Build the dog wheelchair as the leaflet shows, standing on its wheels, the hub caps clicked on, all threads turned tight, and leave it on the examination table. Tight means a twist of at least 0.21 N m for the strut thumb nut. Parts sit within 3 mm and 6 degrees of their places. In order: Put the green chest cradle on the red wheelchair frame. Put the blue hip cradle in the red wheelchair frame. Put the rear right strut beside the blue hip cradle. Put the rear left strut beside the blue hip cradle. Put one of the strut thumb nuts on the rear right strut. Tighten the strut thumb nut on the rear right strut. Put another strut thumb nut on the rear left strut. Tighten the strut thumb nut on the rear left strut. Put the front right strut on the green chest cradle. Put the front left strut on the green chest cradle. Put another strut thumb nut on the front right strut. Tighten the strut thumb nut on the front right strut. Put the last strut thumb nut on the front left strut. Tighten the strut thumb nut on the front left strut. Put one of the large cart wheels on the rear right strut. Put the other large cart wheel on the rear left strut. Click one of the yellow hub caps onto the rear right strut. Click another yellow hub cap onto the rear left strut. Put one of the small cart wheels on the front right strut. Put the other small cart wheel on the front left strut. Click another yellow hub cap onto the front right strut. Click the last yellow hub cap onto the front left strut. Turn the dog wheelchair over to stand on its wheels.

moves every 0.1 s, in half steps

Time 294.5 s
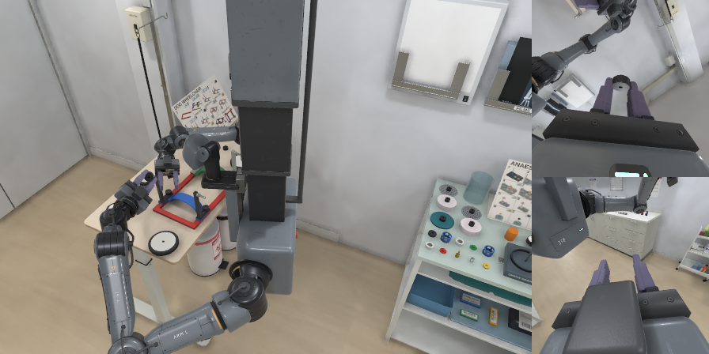C541 R401754526523514404405483475044e470749610 L398708491524502597430431519028e403755367

L477480434483486445500
L472496438481484447500
L470512439481482449500
L466524441481478449500
L464536440481476449500
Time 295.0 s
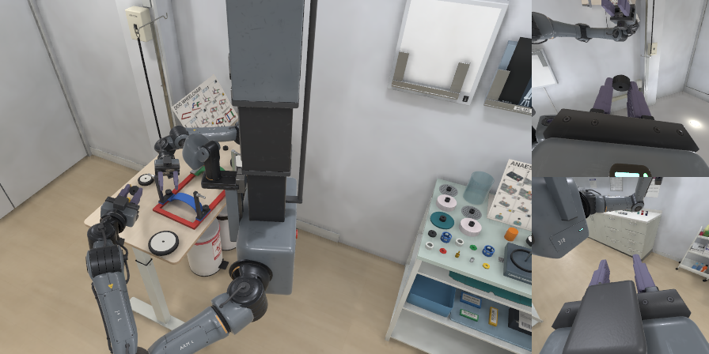C541 R401754526523514404405483475044e470749610 L390708473511511599403478513028e410754356

L464544440481474451500e535494454
L464552440482472453500
L464560436482470453500
L465568432482466453500
L466572429484464455500
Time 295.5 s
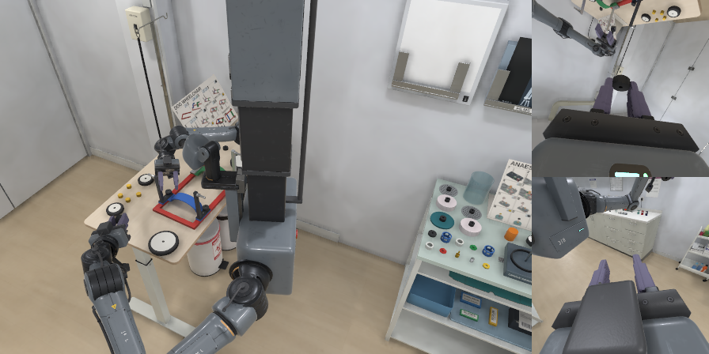C541 R401754526523514404405483475044e470750610 L380724455491527596404524484028e421755343

L468578425484464457500
L471582421483462459500
L475586416485460460500
L480588410485460462500
L484588409485460466500
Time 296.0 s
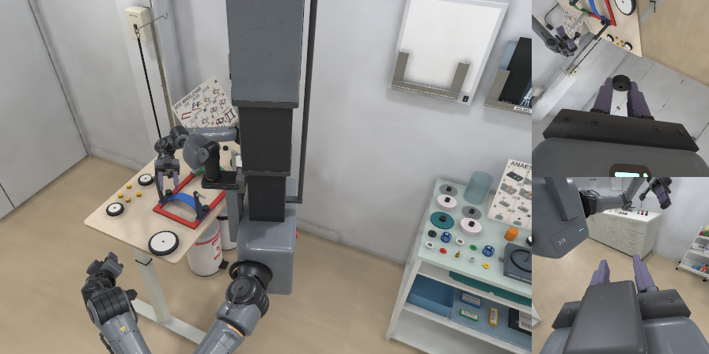C541 R401754526523515404405483475044e470750610 L372747433472548583432552448028e436756332

L489588408486460470500
L495588406486460472500
L499586403486460472500
L504584402487460476500
L508582402487462478500
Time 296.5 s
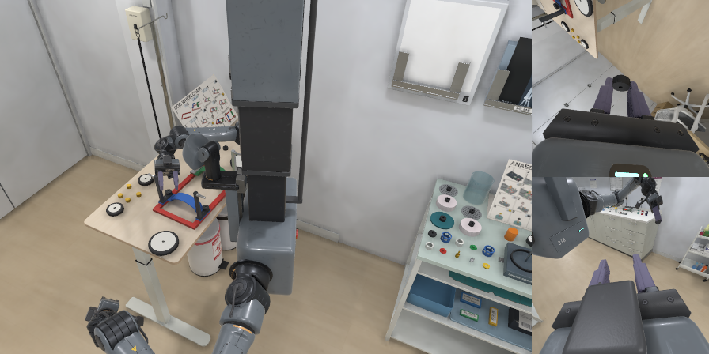C541 R401754526523515404405483475044e470750610 L370771406459567562473556422028e455752323

L512582403487462480500
L513578405486464482500
L516566415488470486500
L514550431489476490500
L512540445491480493500
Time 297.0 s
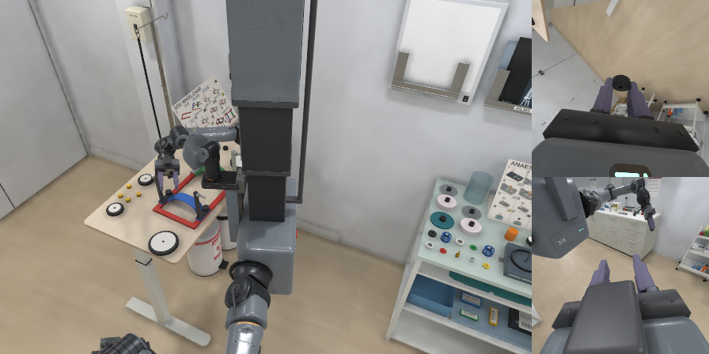C541 R401754526523514404405483475044e470750610 L374790382455580540507548413028e471743320

L510532457493484493500
L511528461493486493500e512496500
L509528463495486495500
L505516477496492497500
hold
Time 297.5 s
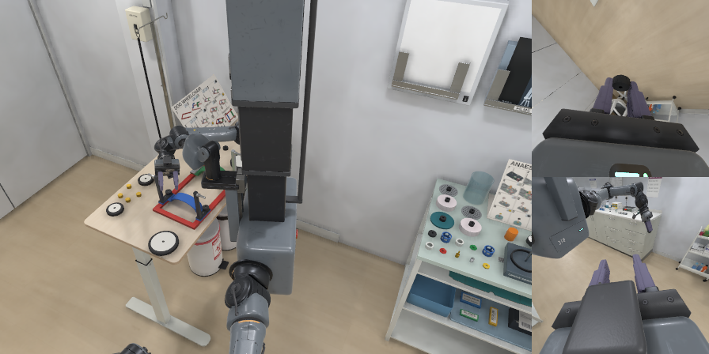C541 R401754526523514404405483475044e470749610 L376798372454584530520543412028e475741320

R500500500 L500500500
hold
hold
R500492500e500490500 L500490500e500492500
R500476500e500476500 L500476500e500476500
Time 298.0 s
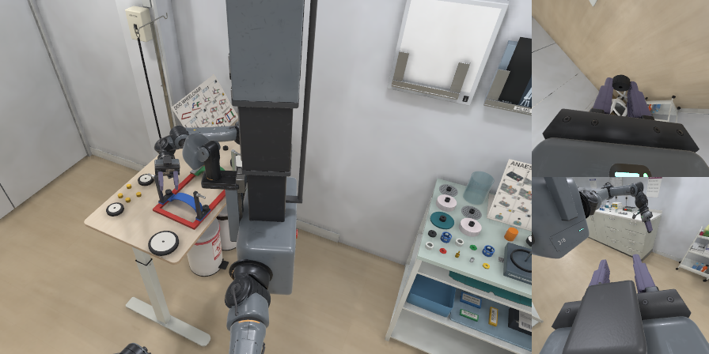C541 R401754526523514404405483475044e470749610 L376797372454584530520542412028e475740320

R500462500e500462500 L500462500e500462500
R500452500e500456500 L500452500e500456500
R500444500e500454500 L500444500e500456500
R500452500e500456500 L500452500e500458500
R500458500e500458500 L498458500e500458500
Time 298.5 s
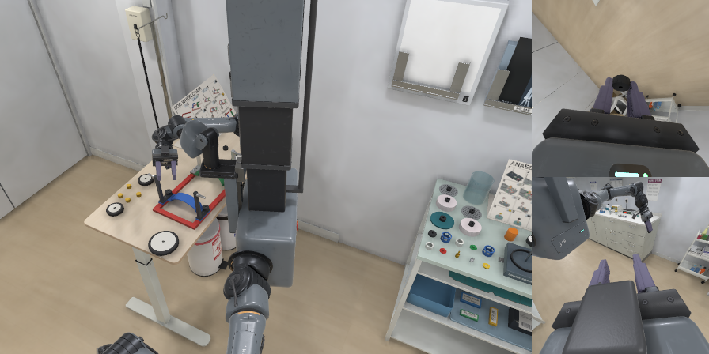C541 R401741526523515404405483475044e470737610 L376784372454584530520542412028e475729320

R500462500e500460500 L500460500e500458500
R500460500e500460500 L500460500e500460500
R500466500e500460500 L500466500e502460500
R500480500e500466500 L500480500e502466500
Re500484500
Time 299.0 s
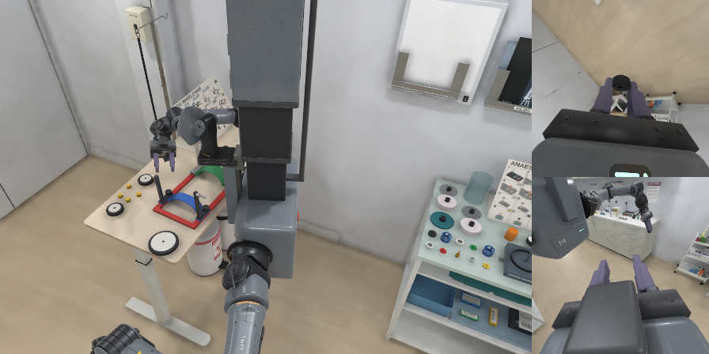C541 R401731526523515404405483475044e471726610 L376775372454584530520542412028e475718320

hold
hold
hold
hold
B500500499
B500499496
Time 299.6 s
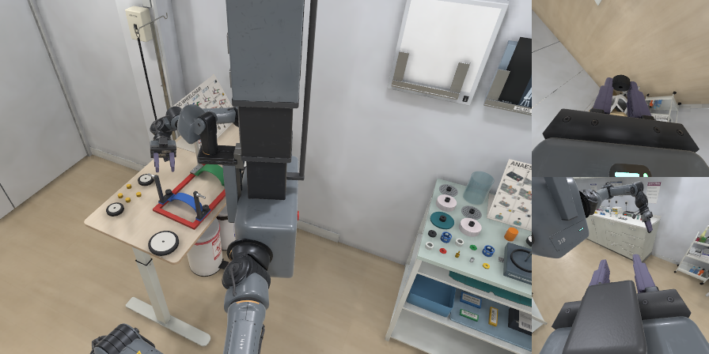C541 R401731526523514404405483475044e471726610 L376775372454584530520542412028e475718320

B501499490
B501498484
B502498479
B502497474
B501496469
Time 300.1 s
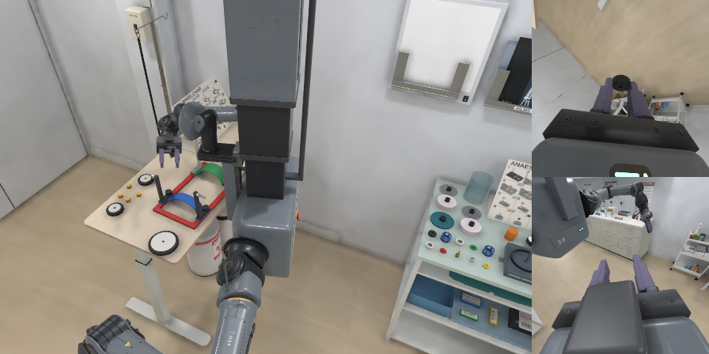C541 R405731533516514402403483481044e480726612 L369775381456584533514542411028e465718323

B500496464
B499496459
B499496455
B499495450
B499495445
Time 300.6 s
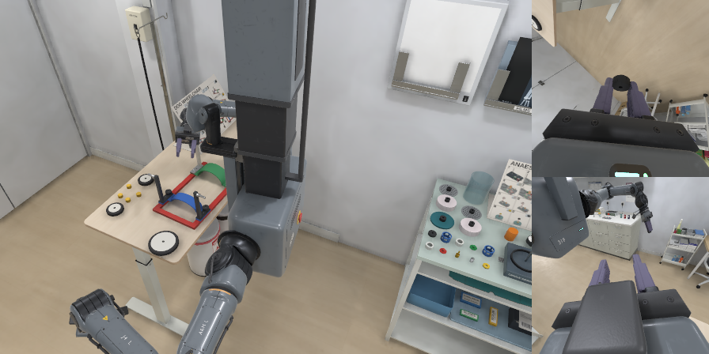C541 R418731549500514401401483498044e505726615 L358775405462584539500542409028e442718332

B499494441
B499493438
B499492435
B500491431
B500491428
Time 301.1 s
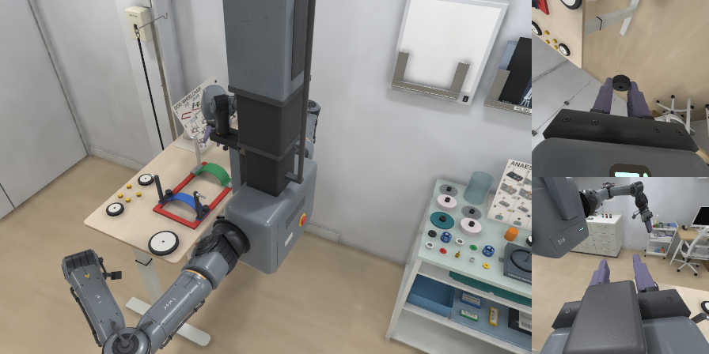C541 R442731569476514404404483522044e542726612 L349775444473584547477542412028e412718352

B501491425
B502490423
B502489421
B503489419
B504489418
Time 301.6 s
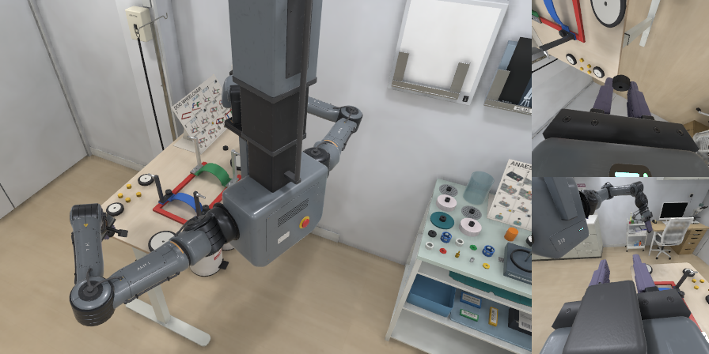C541 R476731586448514416415483550044e585726597 L350775495489584553452542423028e383718388

B505489417
B505490416
B505490416
B505490416
B506489416
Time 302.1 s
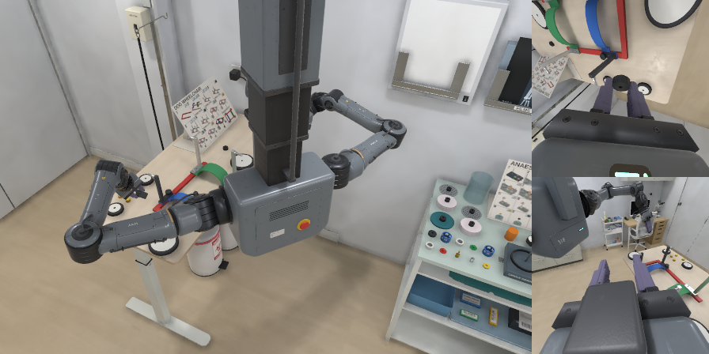C541 R515731594424514437435483574044e621726569 L366775547506584554430542442028e364718436

B506489417
B506490418
B505490420
B505490421
B505491423
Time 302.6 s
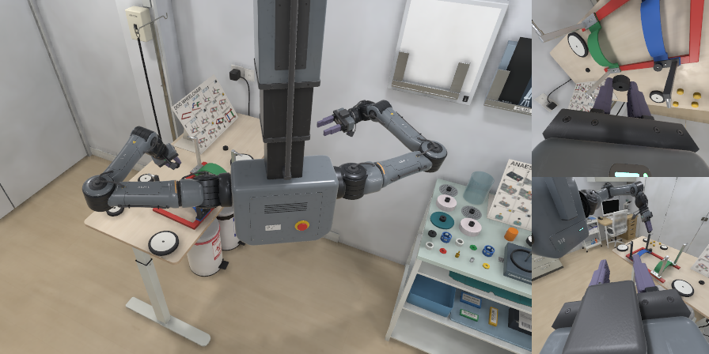C541 R554731589408514464462483591044e647726532 L398775591523584549416542467028e361718486

B505491426
R498500500 B505491429
B505492432
B505492435
B504492438
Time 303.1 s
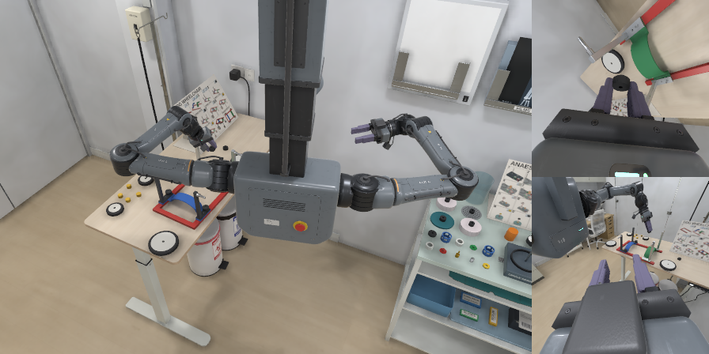C541 R584731575402514490487483598044e659726495 L434775619535584541410542491028e370718528

B504493442
B504494446
B503494451
B503494455
B503495460
